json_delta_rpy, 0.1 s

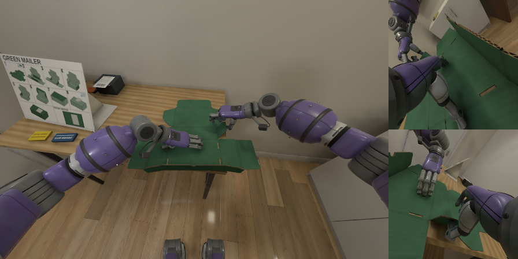R 544 -111 847, 9 33 -94, 25 91 34, 29, tips 16 16 107, 16 77 108, 7 44 75, -10 40 66. L 454 54 797, 26 -1 -97, -1 100 -2, 96, tips 15 37 105, 21 -130 107, 4 -130 108, -13 -131 104. Base. Head 0 52. Camera 160 0 1308, 62 0 -79, 0 -100 0

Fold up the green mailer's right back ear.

{"right": {"position": {"x": -0.6, "y": 9.4, "z": 1.5}, "rotation": {"roll": -1.6, "pitch": 0.3, "yaw": 0.6}}}
